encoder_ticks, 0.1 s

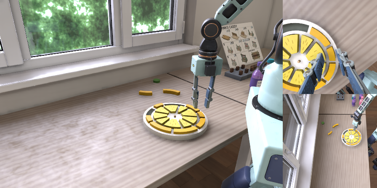R joints -77 -47 -126 131 -69 39 69, 229 -296 78, 1 -1 -100, -91 -41 0, 34. Torso joints 352. Base. Camera 192 500 466, 31 -85 -42, -94 -34 0
1176,1518,618,3541,1268,2494,2831,34,352,0,0,2048

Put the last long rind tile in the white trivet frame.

1174,1485,649,3468,1306,2557,2700,34,352,0,0,2048
